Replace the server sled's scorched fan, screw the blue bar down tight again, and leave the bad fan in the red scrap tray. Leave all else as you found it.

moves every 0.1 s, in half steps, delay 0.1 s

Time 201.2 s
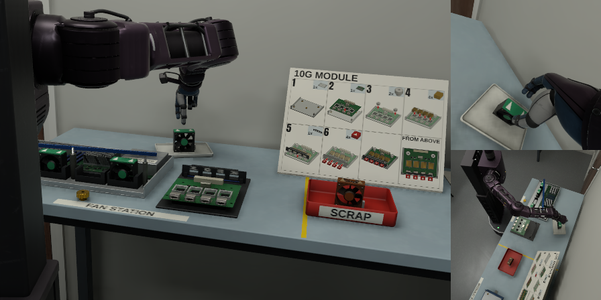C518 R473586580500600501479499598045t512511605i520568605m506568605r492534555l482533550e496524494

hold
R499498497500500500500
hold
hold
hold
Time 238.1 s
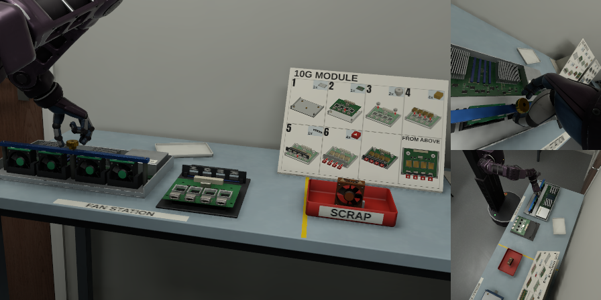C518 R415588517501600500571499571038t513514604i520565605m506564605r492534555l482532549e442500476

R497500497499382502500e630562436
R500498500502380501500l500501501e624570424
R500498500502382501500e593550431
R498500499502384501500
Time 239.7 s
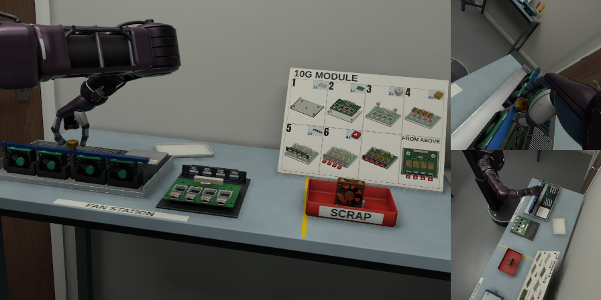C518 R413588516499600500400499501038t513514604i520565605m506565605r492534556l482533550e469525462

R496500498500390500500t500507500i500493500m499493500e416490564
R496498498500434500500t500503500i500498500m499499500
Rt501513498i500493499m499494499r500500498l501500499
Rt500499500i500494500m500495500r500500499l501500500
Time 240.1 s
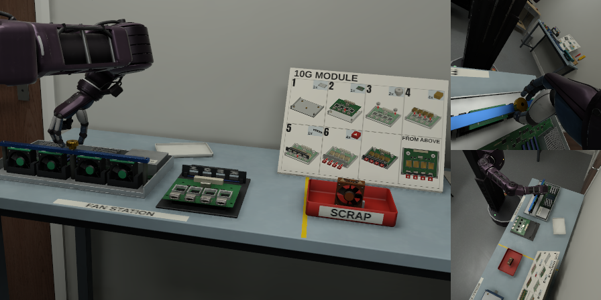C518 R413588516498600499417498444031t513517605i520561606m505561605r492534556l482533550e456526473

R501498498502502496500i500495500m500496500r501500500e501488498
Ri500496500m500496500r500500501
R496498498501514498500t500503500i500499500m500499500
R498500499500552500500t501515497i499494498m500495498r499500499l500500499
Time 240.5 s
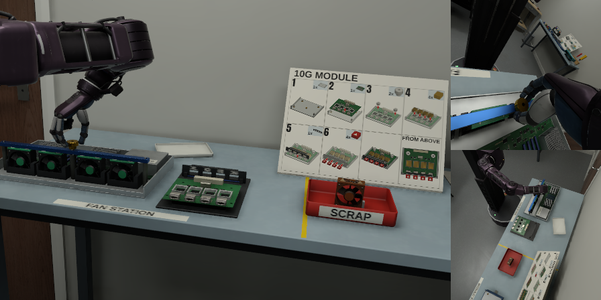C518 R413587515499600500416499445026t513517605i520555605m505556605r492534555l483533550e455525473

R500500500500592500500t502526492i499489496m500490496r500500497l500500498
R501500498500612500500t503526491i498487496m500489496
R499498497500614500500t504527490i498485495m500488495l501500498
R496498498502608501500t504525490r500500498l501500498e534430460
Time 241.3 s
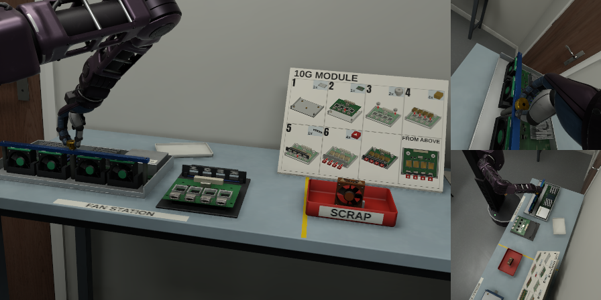C518 R413588517500600501422499563019t511522604i520553605m506554604r492533551l483533546e468507461

R499498497500530500500e488476502
R497500497500530500500e509508495
R497500497498532499500t505526490m499488495r500501498l500501499
R497498497500532500500
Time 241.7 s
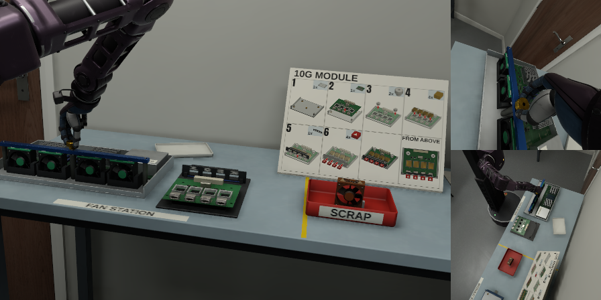C518 R413588517500600501437499578019t512522604i520553605m506555604r492533549l482533544e464501462

R497500497500536500500
R497500497499562497500e525564491
R499500497499594497500
R498498499501614498500t507526490r499501499l500501499
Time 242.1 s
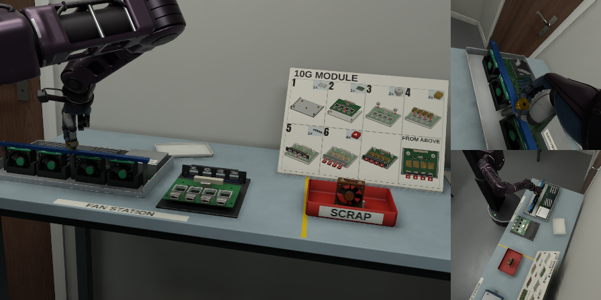C518 R414588517501600500468500595019t511523604i520553605m505555604r492534548l482534544e470510460

R498498499503618499500e450518551
R497500497500620500500e420486566
R497500497500620500500e399452568
R496500498499616497500e385438562
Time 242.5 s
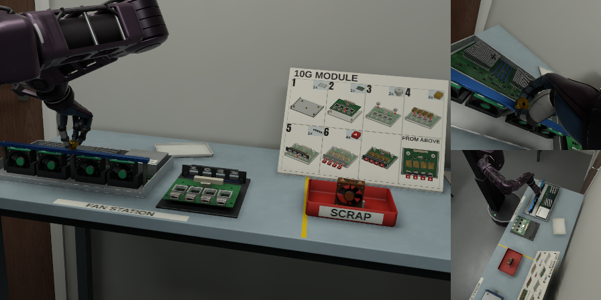C518 R415588517500600500547500588019t513523604i521554605m505555604r491535547l482535543e462515468

R496498498500612496500t504521493i498489496m499490496r500501500e380446551
R496498498499578497500t501508498i499496499m500496499e413460530
R496498498499530497500t500499500i500501500m500501500r500499500e454470511
R498498499498466499500t500497500i500503500m501503500r500499500e495468491
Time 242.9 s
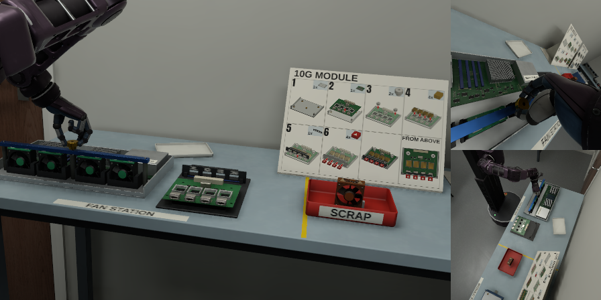C518 R415588517501600500590499543020t513522604i520554605m505555605r491536547l482535543e441504478

R497498497498416499500t501496500i500505500m500505500
R498500495498388499500t500492500i500509500m500509500r500500502l500499501e586504461
R498500495500382500500m500507500r500499505l500498504e620542447
R499500497500382500500t499496500r500499504l500499503e630566434
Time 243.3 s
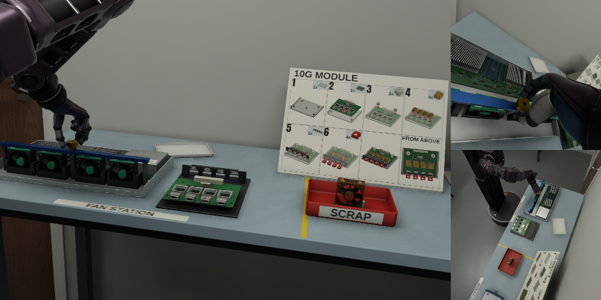C518 R414588517501600500551499586033t513516604i521561605m505562605r492535548l482535543e447501474

R500498500500384500500e616570428
R500498500500384500500i499501500r500500502l501499503e587550433
R499500497500386500500m500500501
R498500499501406503500
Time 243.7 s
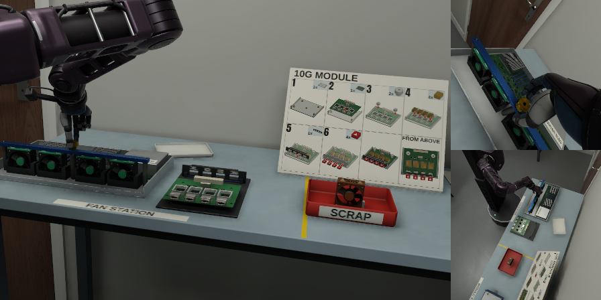C518 R413588517501600500473500596039t512513604i520564605m505565605r492534552l482533547e469512462

R499496502501432503500r500500502l500500502
R501496503502450501500e487470505
R499498502502456501500r500500502e502508501
R498500499500456500500
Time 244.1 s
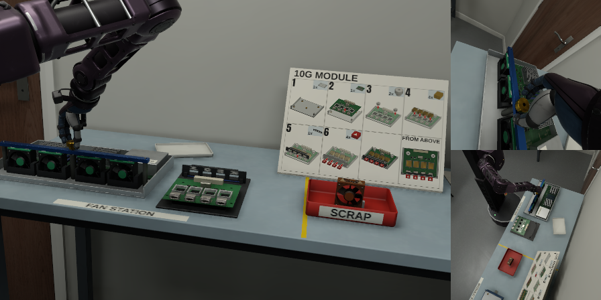C518 R413588517500600501432500573039t512513604i520565605m505565606r492534554l482533550e468506460

R498500499500442500500e530584487
R499498497500424500500
R501500498500410500500
R496498498500396500500
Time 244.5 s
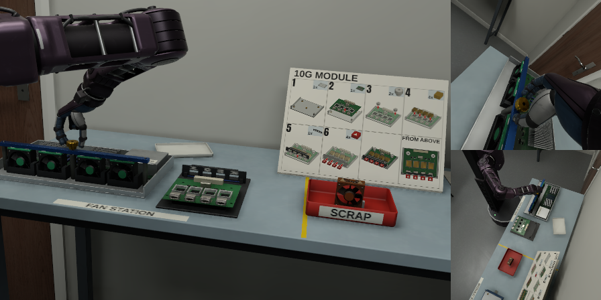C518 R413588516500600501407500537039t512514604i520565605m505565606r492534555l482533550e472519459

R494500499499386502500e442536556
R494500498499382502500
R496500498500392500500t500507501i500494501m500492500e417490562
R499498497501432498500t500512501i500489501m500488500
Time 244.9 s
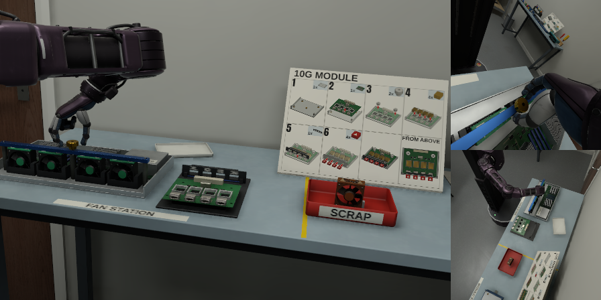C518 R413588516498600500408498461038t512514604i520565605m505565606r492534555l482533550e462527468

R500496500t500506500i500494500m500494499
Rt501508498i500497499m500497498r500500499l500500499
R499500497501502498500t502518495i499495498m500495497r500500498l501500498
R496500498501504498500t503527489i499490496m499489495
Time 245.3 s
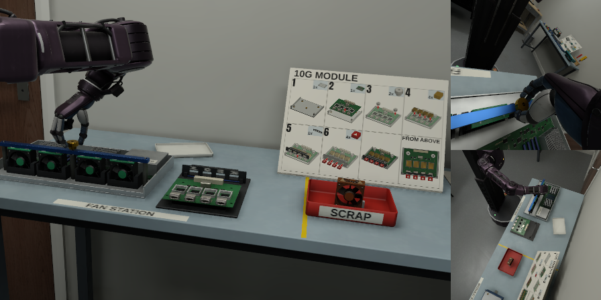C518 R413588515498600500417498444023t512521604i520557605m505556604r492534555l482533550e455525473

R494498498501514498500t503526490i499490497r500500498l501500498
R494498498501552498500t503528489i499488496m499487495r500500498l501500498
R494498498500592500500r500500498e565482454
R496498498500614500500t502527489r500500498l500500498
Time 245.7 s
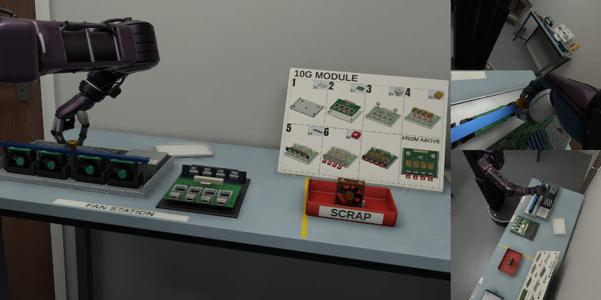C518 R413588516499600500406499465019t513523604i520554604m505555604r492534552l483533547e458525471

R496498498500616500500r500500498l500500498e558458446
R496498500502608501500r500500498
R496498500502598501500e503414482
R495498502502578501500i498490497r500501498l500501499
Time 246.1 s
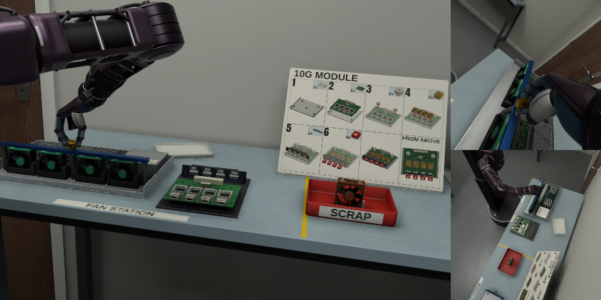C518 R413588516500600501409500541019t513523604i520554604m504555604r492533550l482533545e470517461

R497498501500556500500e460416513
R497498501500538500500e473450508
R498498499500530500500e488480503
R496500498499530502500t502527489r500501499l500501499e511508494
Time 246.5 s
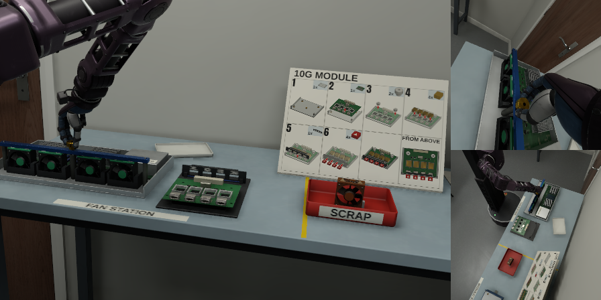C518 R413588517500600501430500571019t513523604i519554604m504555604r492534548l482534544e464501462

R496500498499532502500
R497498501500532500500
R497500501501534498500
R497500501499562497500m500486494r499501499l500501499
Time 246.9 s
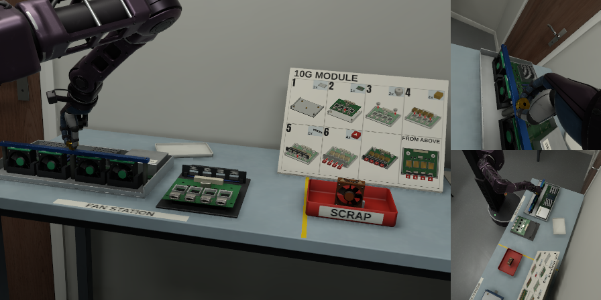C518 R413588517500600501446499584019t511523604i519554604m504555604r492535548l482535543e468505461

R499500502500594500500
R499500502502614501500
R500500500503620499500e453524549
R498500499501618498500e422488565
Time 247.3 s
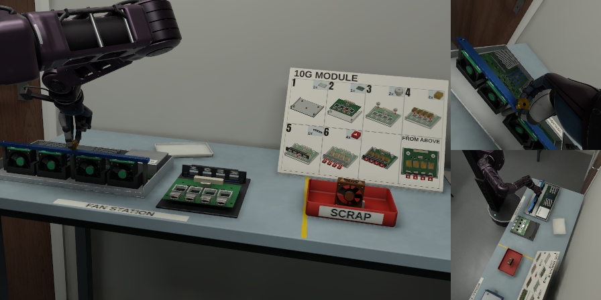C518 R414588517500600501507499600019t512523604i519554604m504555604r491536547l482536542e469515462

R498500499498618499500e399456568
R499500497498618499500e385438560
R502498496499612497500e381444549
R500498496501576498500e418462528
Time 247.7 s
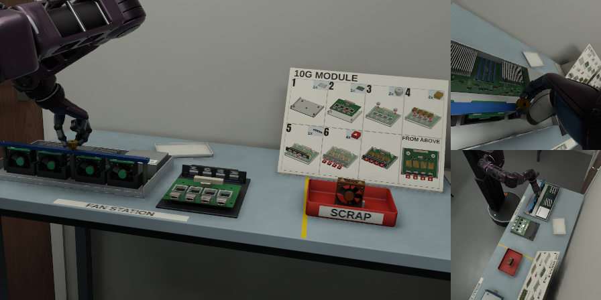C518 R415588517500600500578500562019t512524604i519554605m504555604r491536547l482536542e450509475

R500498496501534498500
R500498496
hold
hold
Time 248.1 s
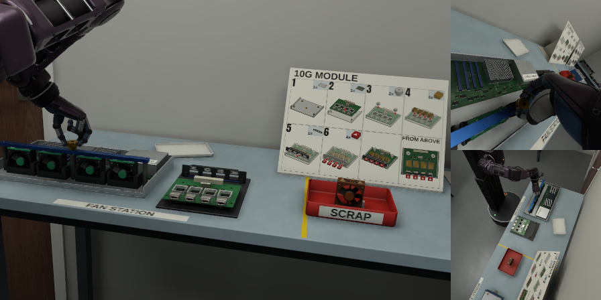C518 R415588517501600500591499541019t512524604i519554605m504555604r491536547l482536542e440504478

R499498497500498500500t501515495i499494498m501492497
R499498497500488500500t500501500i500499500m500499500e494484498
R499500497499450502500t500498500i500502500m500502500e510468487
R499500497498410499500t500496500i500504500m499504500e546476474
R499500497498388499500t499492500i500509500m500509500r500500501l500500501e592508459
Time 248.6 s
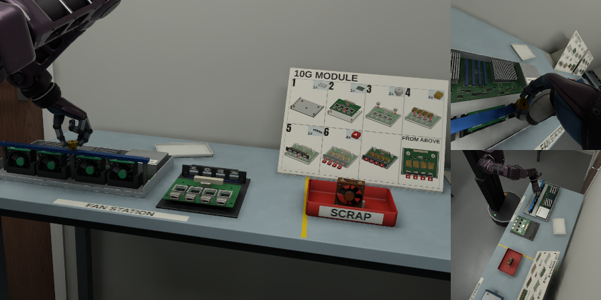C518 R415588517501600500580499560023t513521604i520556605m504557605r491536547l482536542e440501477

R499500497499382502500t499491500i500509500m500509500r500499503l500499503e622540443
R498498499499382502500t500494500i500505500m501505500l501498505e629564431
R498498499502380501500t500499500r500499505l500499503e614570427
R498498499502382501500l501499504e585548434
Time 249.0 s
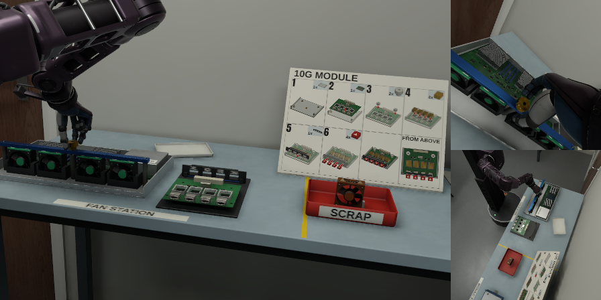C518 R414588517501600499512501599039t513513604i520564605m505565605r491535550l482534546e460507468

R499500497501386503500r500500503l501499503
R498498499501408503500
R497496503503434503500r500500502l500500501
R497496503502450501500l500500501e483470508
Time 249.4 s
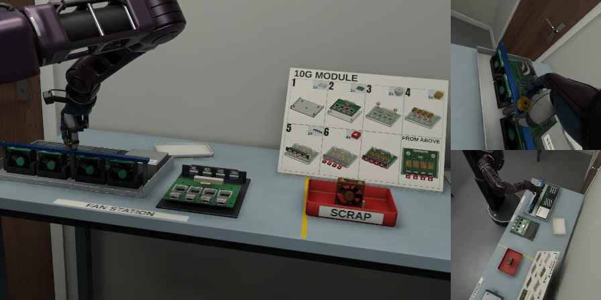C518 R413588516501600500444500583038t513514604i520564605m505565605r491535553l482533549e470510460

R498496504502454501500
R500498500502454501500e525552487
R501500498500440500500r500499501
R501500498500424500500
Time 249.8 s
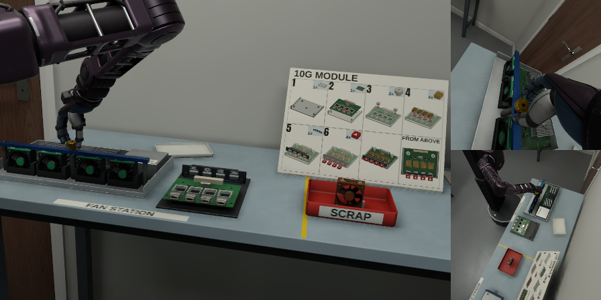C518 R413588517500600501421499561038t513514604i520564605m505565605r491534555l482533550e470510460

R496498498500408500500
R494498498500394500500
R494500498500386500500e442538554
R497500497499382502500e426520562
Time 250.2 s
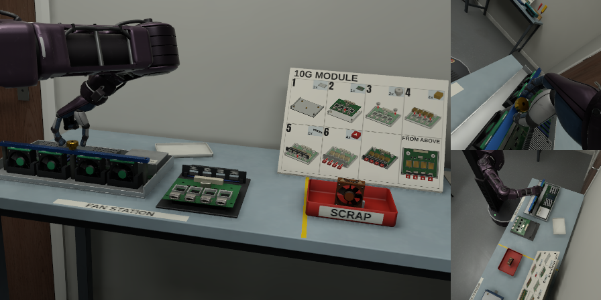C518 R413588516500600500400500499038t513514604i520564605m505565605r491534556l482533550e469525463

R497500497500396500500t500508500i500493500m500493500e422494560
R498498499500436500500t500511500i500489500m500489500
Rt500508500i500492500m500492500
R499498497501498498500t500507499i500500499m500500499r500500499l500500499
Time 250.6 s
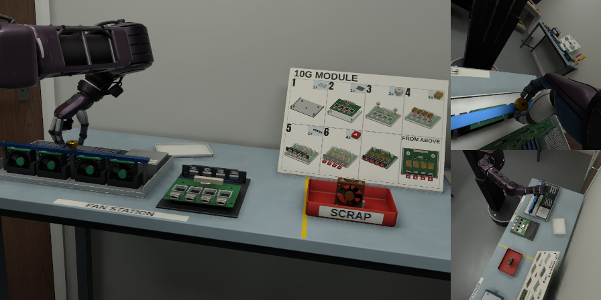C518 R413588516498600499417498444025t513519605i520557605m505557605r491534556l482533550e455526473

R497500497502504496500t501516495i499498499m500498498r500500498l500500498
Rt503526490i499492497m500493496r500500497
R496498498501516498500t503526490l501500498
R494498498501556498500t502527490i499488497m500489497r500500498l501501498e542484472
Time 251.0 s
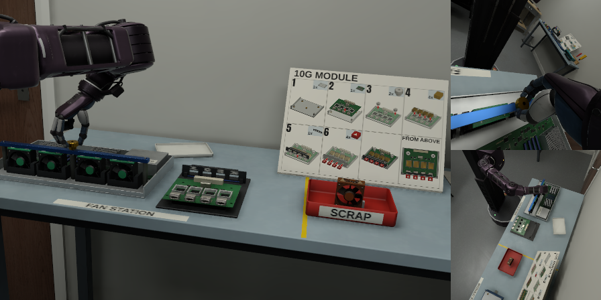C518 R414588516499600500416499446020t513523604i519556604m505556603r491533553l482533548e455526473

R494498498501596498500i498488497r500500498
R495498496500616500500i498488497r500500498l500500498e572466439
R496498498502616501500t503527489r500500498l500500498
R496500500502606501500m499489496r500500498
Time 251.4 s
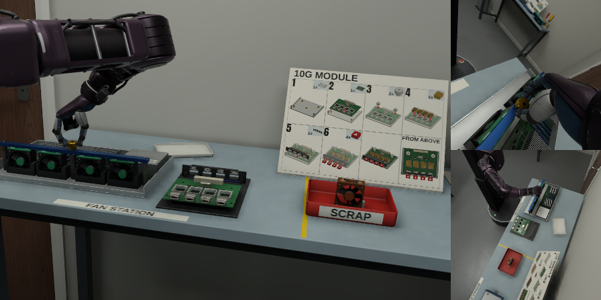C518 R413588516500600500400500508019t512523604i519554604m506555604r492533551l482534546e466522465

R496500500502596501500e500416485
R496500500501576503500r500501498l500501498
R497498501500554500500e460414513
R497498501498536499500e469450511
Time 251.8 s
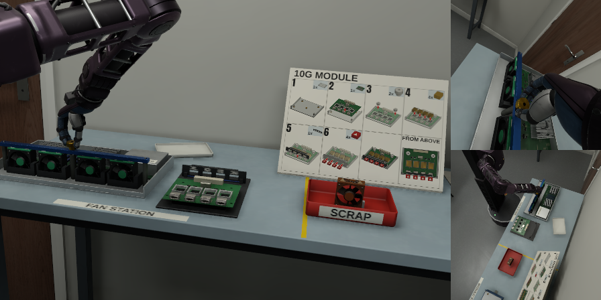C518 R413588517499600501423499563019t512523604i519554604m505555604r492534549l482534544e467506461

R497500501498530499500e488480503
R496500498500530500500r500501499e514512493
R498500499500530500500
R497500501501532498500
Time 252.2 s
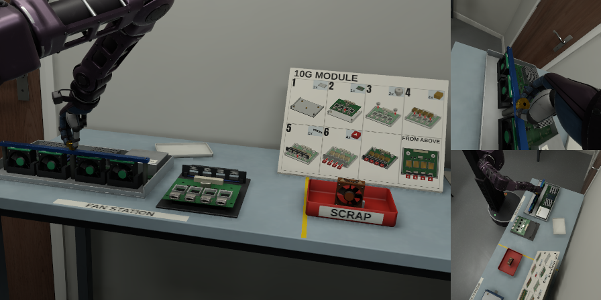C518 R413588517499600501438499578019t512523604i519554604m505556604r492535548l482535543e465501462

R497500501501536498500
R497500501501564498500e523564492
R499500502501596498500
R499500502501616498500
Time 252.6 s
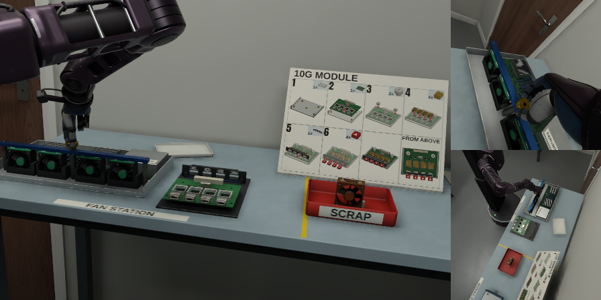C518 R413588517500600500469500595019t512524604i519554605m505556604r492535547l482535543e470511460

R499500502501618498500e447516553
R500500500500620500500e417482567
R498500499501620498500e397452569
R501500498499618497500e380440562
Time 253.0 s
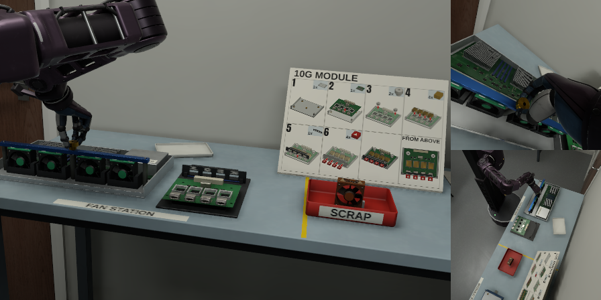C518 R414588517500600500548500588019t512524604i519554605m505556604r492535547l482535543e461515469

R501500498499612497500t503520493i499491497m500491496r500501499e379440549
R499498497499574497500t501507498i500497499m500497499r500501500e417460527
R499498497499522497500t499499500i500501500m500501500r500499500e459474509
R501500498498458499500t500497500i500503500m500503500r500499500e504474491
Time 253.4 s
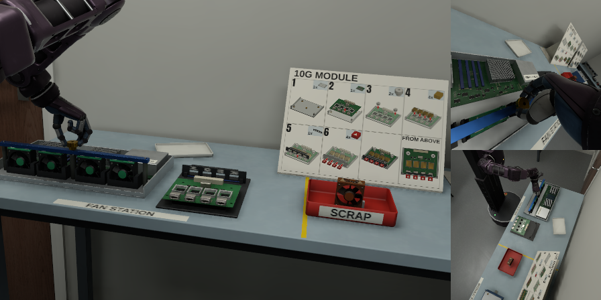C518 R415588517501600500590499543020t513523604i520556605m505557604r492536547l482535543e441504478

R501500498500410500500t500495500i499505500m500505500
R499500497500386500500t500491500i500509501m500509501r500500503l500500501e589504460
R497498497500382500500t499491500i500506501m500505501r500499503l500499504e621544445
R497498497500380500500t500495500r500501505e629570433
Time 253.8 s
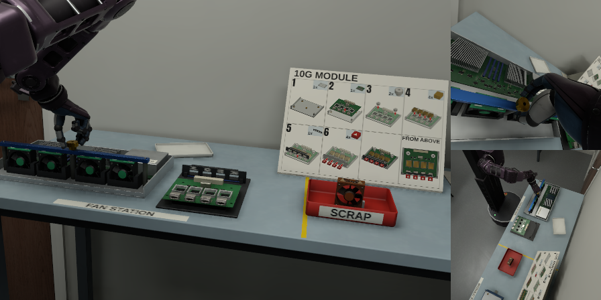C518 R414588517501600500550500586034t513516604i519562605m505563605r492535549l482535544e448501474

R500498500502380501500t500499500i500501500r500499505l500499502e614572427
R500498500502384501500t500501500l500500501e582546435
R498498499502388501500r500499503l500500501
R498496499504408502500
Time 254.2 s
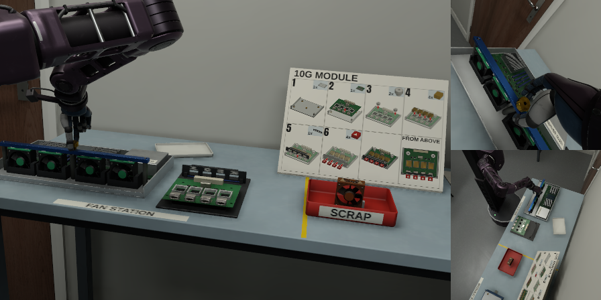C518 R414588517501600499471501596038t513513604i520564606m505564605r492534554l481534547e469513461

R499494502503434503500t500501500m501501500l500500501
R499496502502452501500l501499503e483468508
R498498504502456501500e502508501
R497500501500456500500
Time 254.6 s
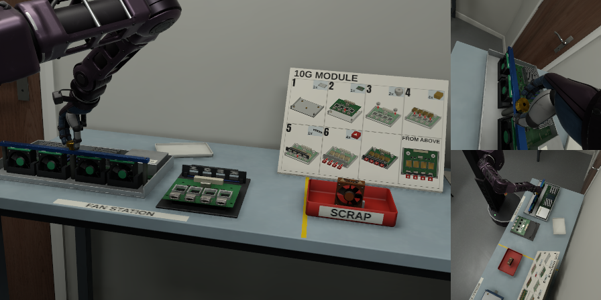C518 R413588517500600501432500573038t513514604i520564606m506565605r492534555l482533549e468506460

R500500500500442500500e530584487
R499500497500424500500
R499500497500408500500
R494498498500396500500
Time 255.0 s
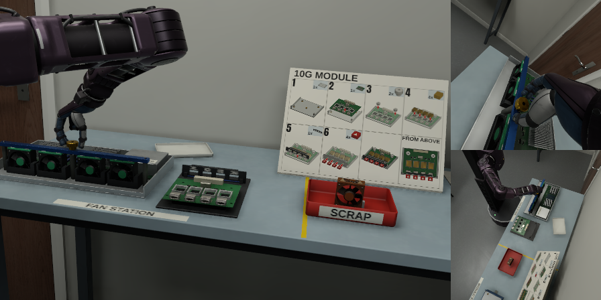C518 R413588517500600500407500537038t513514604i520564606m506565605r492534555l482533550e472519459

R494498498500386500500e446538551
R497500497499382502500e424514566
R498498499500392500500t500507500i500492500m500493500e419494561
R498498499500434500500t500503500i500498500m500498500e444484539
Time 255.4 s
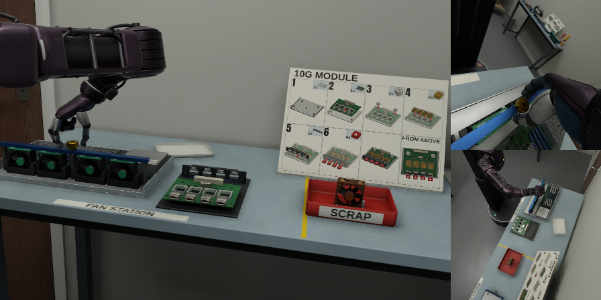C518 R413588516498600500408498462038t513514604i520564606m506565605r492534555l482533550e462527469

R498498499501474498500t501513498i500493499m499494499r500500499l500500498
Rt500499500i500494500m500495500r499500500l500500499
R499500497501502498500i500495500m500495500
R497500497501504498500i500496500m500496500r500500501l500500501
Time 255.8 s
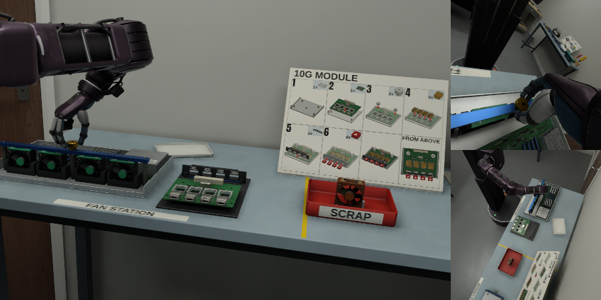C518 R413588516498600500417498444026t513519604i520556605m505558605r491534555l482533549e455525474

R496500498501514498500t500504499m500498499
R498500499501552498500t501516497i499492498m500494498r500501499l500500499e539486475
R500500500501592498500t502527492i498488496m499490496r500500497l501500498
R501498498500614500500t503524492i498487495e571466441
